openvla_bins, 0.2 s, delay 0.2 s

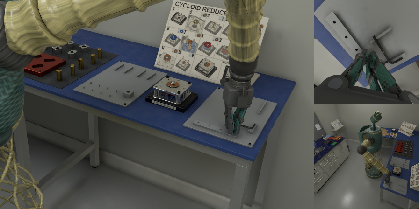R 244 68 1289, -5 87 50, 98 -4 17, 9. Base. Camera 722, 5 -87 -50

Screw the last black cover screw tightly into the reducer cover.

130 114 120 128 128 128 1 128 128 128
